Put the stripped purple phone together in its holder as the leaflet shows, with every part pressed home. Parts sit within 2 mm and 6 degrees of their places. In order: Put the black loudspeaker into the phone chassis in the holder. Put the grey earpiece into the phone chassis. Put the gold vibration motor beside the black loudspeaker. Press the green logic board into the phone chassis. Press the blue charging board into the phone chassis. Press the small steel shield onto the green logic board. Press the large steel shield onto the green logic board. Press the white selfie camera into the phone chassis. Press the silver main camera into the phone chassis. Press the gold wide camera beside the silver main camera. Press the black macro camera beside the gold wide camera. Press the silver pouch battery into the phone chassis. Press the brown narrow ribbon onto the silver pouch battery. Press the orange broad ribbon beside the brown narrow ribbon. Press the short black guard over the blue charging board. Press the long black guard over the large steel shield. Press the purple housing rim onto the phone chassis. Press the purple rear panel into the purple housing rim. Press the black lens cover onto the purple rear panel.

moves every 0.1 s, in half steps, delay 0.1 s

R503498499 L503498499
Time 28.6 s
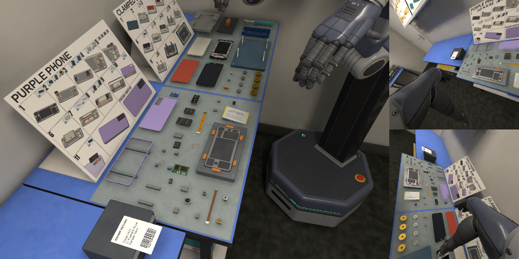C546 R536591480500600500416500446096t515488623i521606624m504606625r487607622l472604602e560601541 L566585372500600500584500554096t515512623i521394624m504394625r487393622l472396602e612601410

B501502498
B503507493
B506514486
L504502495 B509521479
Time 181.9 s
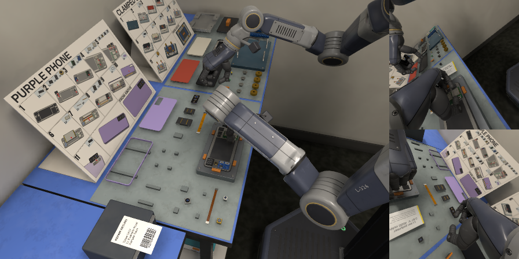C546 R518645443500600500404500474009t517530607i518565608m507543574r490540566l479539560e615619453 L529657395500600500469500405012t518472607i518435608m507456565r490459558l479459552e570632323

Ll500500501
L503496499m500501504r500500502l500500502
L501494498m500501505r500502503
L501492498m500500505r500502503
L501490496m500500504r500501503l500500502
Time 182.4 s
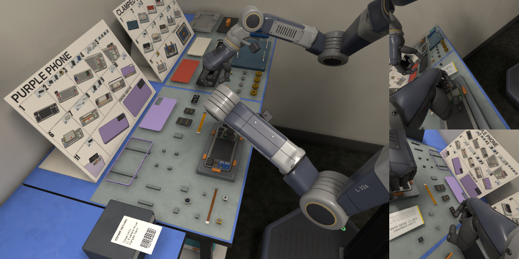C546 R518645443500600500404500474009t517530607i518565608m507543574r490540566l479539560e615619453 L529656395500600500469500405012t518472607i518434608m507457570r490459561l478460555e569632323

hold
L501496498r500500502
Lr500500502l500500502
hold
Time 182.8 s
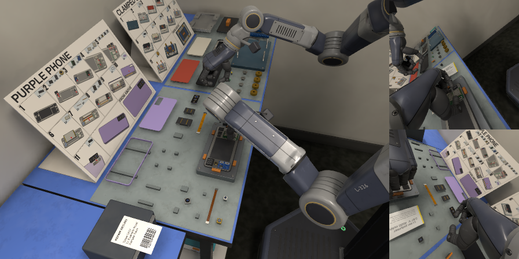C546 R518645443500600500404500474009t517530607i518565608m507543574r490540566l479539560e615619453 L529655395500600500469500405011t518472607i518434608m507457574r490460564l478460557e569632323

Lr500499501l501501503
Lt500498499i500501499
L501502496t500496498i500504498m500500499r500499499l501500500
L500502496t499495500i500505500m500500501r499500500l501500500
L500502494l500500501
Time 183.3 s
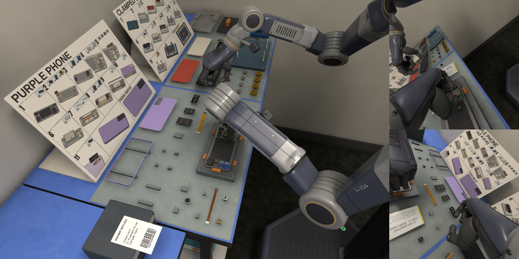C546 R518645443500600500404500474009t517530607i518565608m507543574r490540566l479539560e615619453 L529655395500600500469500405008t518470606i518437607m507457573r490459566l479461559e569632323

L500502494t500498501i500504501r500500501l500500501
L500502496t500498500i500505500
L500502496i501505500
Lt500497500i501505500
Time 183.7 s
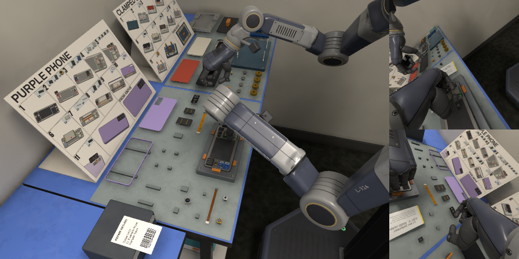C546 R518645443500600500404500474009t517530607i518565608m507543574r490540566l479539560e615619453 L528656394500600500469500405002t517466607i518442608m507457575r490460566l479461560e570632323

Lt500497500i500505500
L501498498t500497500i500505500
Lt500497500
Lt500497500
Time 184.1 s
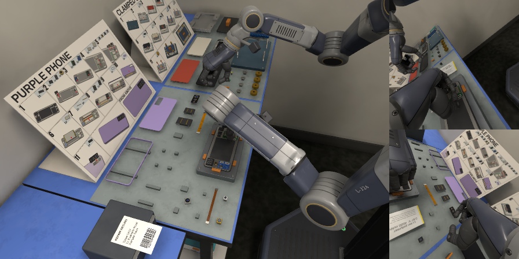C546 R518645443500600500404500474009t517530607i518565608m507543574r490540566l479539560e615619453 L528656394500600500469500405000t517463607i519448608m507457575r490459566l479461560e570632323

Lt500496500
L503502499t500495500
L501506498t500499499i500502499r500500499l500500499
L501510498t501497497i501504497m500500498r500500498l500500498
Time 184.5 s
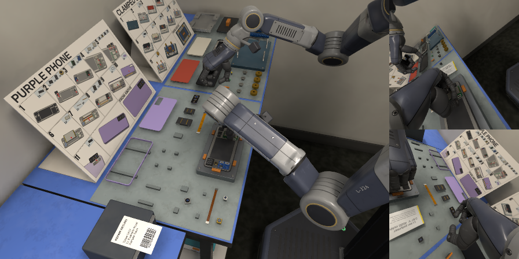C546 R518645443500600500404500474009t517530607i518565608m507543574r490540566l479539560e615619453 L528656394500600500469500405000t517460607i519448608m507457575r490459566l479461560e570632323

L501512496t501497497i501505497m500500497r500500497l500500497
L501510496m500500497r500500497
Lm500500497r500500497l501500497
L500510494m500500497r500500497
L500512494m500500497r500500497l501499498
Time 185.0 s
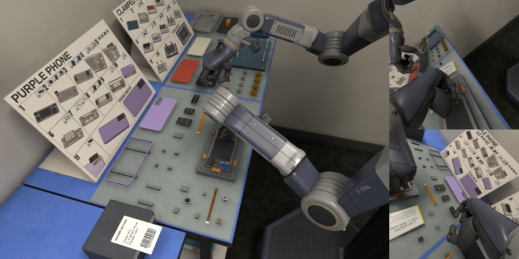C546 R518645443500600500404500474009t517530607i518565608m507543574r490540566l479539560e615619453 L528657394500600500469500405000t518460606i519449606m507457571r490460563l479461557e570632323

Lm500500497r500500497l500500498
Lm500500497l500500498
Lm500500497r500499498l500499498
hold
Lm500499498
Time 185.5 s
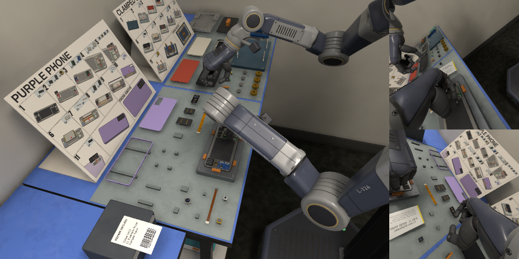C546 R518645443500600500404500474009t517530607i518565608m507543574r490540566l479539560e615619453 L528657394500600500469500405000t518460605i519449606m507457566r490459559l479460553e570632323

Lr499499499
hold
L501502492498498499500
L499484487498496499500r500499499
L495474483500492500500
L498472482499490502500
